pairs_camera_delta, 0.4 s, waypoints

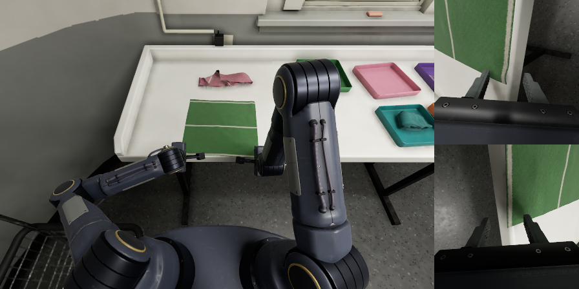R 165 59 854, 0 -2 100, 0 -100 -2, 58. L -143 45 864, 0 -2 100, -1 100 2, 58. Base. Head 0 56. Camera 749, 0 -56 -83

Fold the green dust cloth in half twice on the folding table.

L: position x=-1 y=-1 z=+1 | base forward=+0 left=+0 turn_left=+0.0 | head pan=-0.1 tilt=+0.0
